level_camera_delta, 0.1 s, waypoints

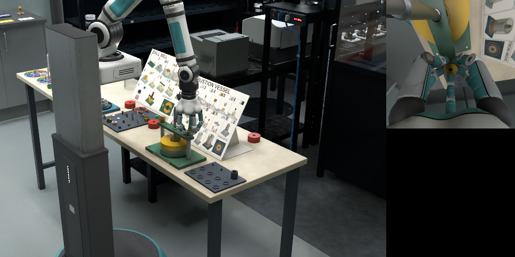R -13 859 1967, 0 100 0, 86 0 -50, 24, tips 0 -20 146, 18 -5 146, 11 16 146, -12 17 146, -18 -6 146. Base. Camera 1855, 0 40 92, 100 -1 0

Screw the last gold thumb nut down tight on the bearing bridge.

R500501499501552500485t500512494i485508491m491487491r508485491l516506491 B500500500
